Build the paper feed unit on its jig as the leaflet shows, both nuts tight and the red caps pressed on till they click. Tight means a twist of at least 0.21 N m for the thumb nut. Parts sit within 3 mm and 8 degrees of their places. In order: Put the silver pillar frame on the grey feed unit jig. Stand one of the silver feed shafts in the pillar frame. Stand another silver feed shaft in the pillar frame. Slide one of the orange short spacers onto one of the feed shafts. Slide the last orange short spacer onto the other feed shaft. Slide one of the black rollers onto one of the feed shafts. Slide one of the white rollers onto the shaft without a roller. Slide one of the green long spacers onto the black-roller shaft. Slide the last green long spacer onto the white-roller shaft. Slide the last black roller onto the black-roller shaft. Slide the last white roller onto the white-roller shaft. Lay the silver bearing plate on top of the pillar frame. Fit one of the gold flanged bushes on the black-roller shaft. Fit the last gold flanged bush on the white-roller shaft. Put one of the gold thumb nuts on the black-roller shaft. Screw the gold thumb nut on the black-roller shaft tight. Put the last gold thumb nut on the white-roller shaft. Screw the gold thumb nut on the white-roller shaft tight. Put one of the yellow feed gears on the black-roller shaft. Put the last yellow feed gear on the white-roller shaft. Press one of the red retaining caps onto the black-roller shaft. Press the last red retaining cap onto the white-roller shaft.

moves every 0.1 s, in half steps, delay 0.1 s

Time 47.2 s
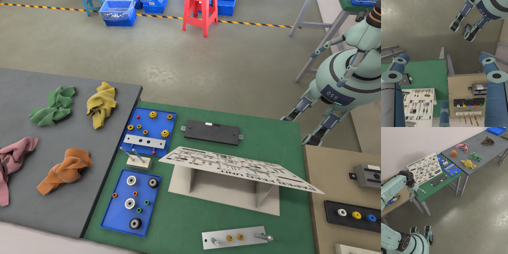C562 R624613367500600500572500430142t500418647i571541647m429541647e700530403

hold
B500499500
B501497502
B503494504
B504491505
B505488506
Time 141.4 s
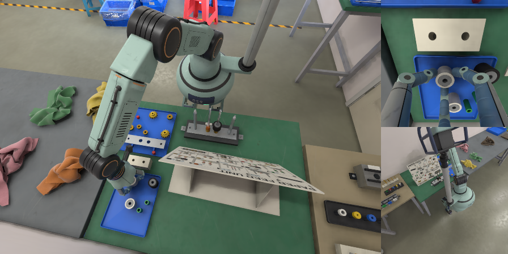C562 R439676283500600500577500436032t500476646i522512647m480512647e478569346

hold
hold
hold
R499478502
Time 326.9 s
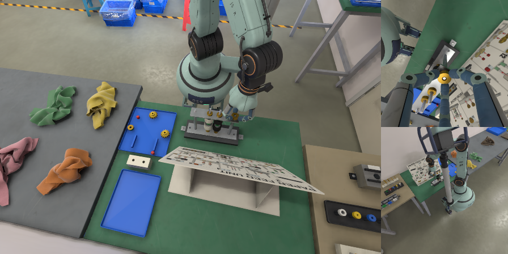C562 R539640335496600501491500400024t500480645i517509645m483511646e508531400

R499494502504394501500
R500496500504394498500
R498498499504392498500
R498500499504394501500
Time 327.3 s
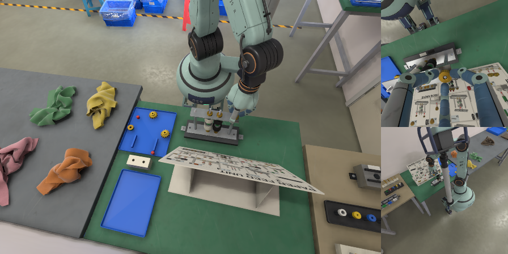C562 R538639335496600501561503421026t500479645i518510645m482511646e508531400

R500500500504392501500
R503500500504392501500
R502500501506394499500
R500502500506394499500t500499500
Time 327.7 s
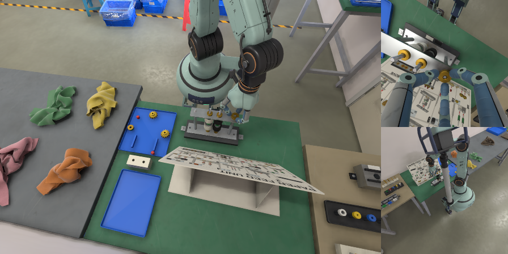C562 R538639335496600501599504490025t500479645i518510645m482511646e508531400

R498504499504394498500i501501500m499500500
R500506500503394500500
R500506500503392500500
R500508500503408500500t500502502i499500502m502498501
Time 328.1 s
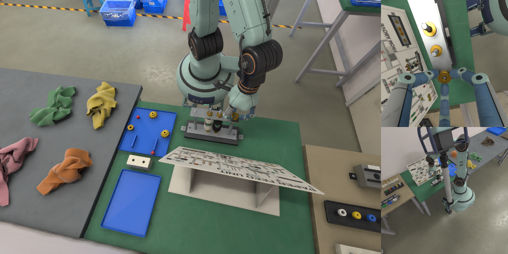C562 R538640335496600501577503564027t500479645i518510645m481511646e508531400

R500506500503452500500
R500502500502484501500m503498501
Rt500502499i498499499m503499499
Rt500509495i489494494m512494494
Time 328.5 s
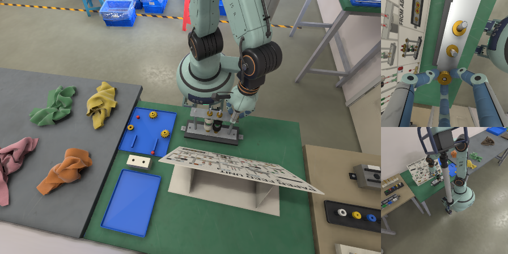C562 R538641335496600501543501590025t500480647i518510647m482510647e508531399

Rt500507496i491495495m510495495
Rt500507496i491495495m510494494
Rt500509496i489494494m513493493
R500500500498518499500t500512494i485491492m516491491
R500498500497562500500t500514493i483490490m518490489
